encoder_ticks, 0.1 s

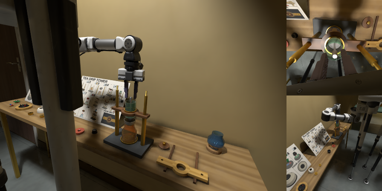R joints -42 100 76 142 73 91 72, 487 -150 256, 0 0 -100, 11 -99 0, 30. Torso joints 655. Base. Camera -72 -369 432, 92 26 -28, 29 -96 6
1575,3184,2914,3663,2878,3079,2870,30,655,0,0,2048

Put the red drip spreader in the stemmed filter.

1573,3204,2857,3644,2822,3103,2878,33,655,0,0,2048
